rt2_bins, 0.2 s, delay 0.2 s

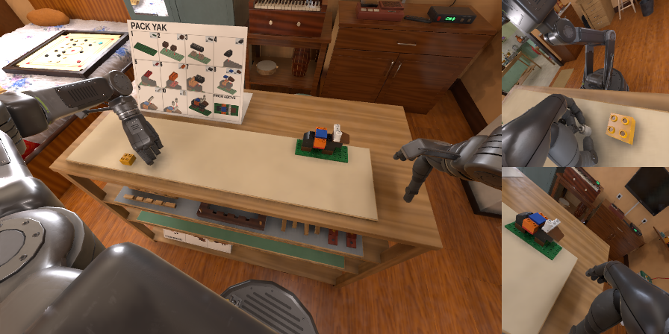R 501 -137 111, 0 0 -100, 97 24 0, 96, tips 15 -12 123, 21 106 124, 4 106 125, -13 107 122, -28 104 102. L 311 539 12, 0 0 -100, 48 87 0, 13, tips 18 -27 106, 18 -66 108, 6 -43 74, -10 -40 66, -21 -39 60. Base. Head 28 50. Camera 96 38 533, 51 30 -81, 47 -88 -3

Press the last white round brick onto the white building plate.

0 128 128 128 128 128 128 0 128 128 128 128 128 128 128 128 128 128 128 128 128 128 128 128 128 128 128 128 128 240 128 127 128 128 130 128 128 128 128 128 128 128 128 128 128 128 128 128 128 128
